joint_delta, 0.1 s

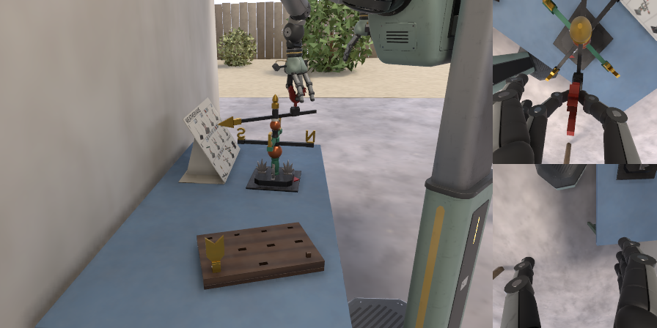R joints 134 62 -130 115 -82 17 97, 459 -372 453, 0 0 -100, 76 65 0, 126, tips 0 -75 145, 23 74 147, 0 74 147, -23 74 147. L joints 107 2 -121 87 -62 23 -21, 510 -11 332, -8 1 -100, 96 -27 -8, 3, tips 0 12 144, 23 -78 145, 0 -9 147, -23 -78 145. Torso joints 901. Base. Camera -438 1051 609, 71 -60 -36, -65 -76 -2

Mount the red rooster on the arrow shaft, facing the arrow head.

Rm500500500r500500500 L505501496515504499471497t500482492i500500500m500529483r500500500 B500500500
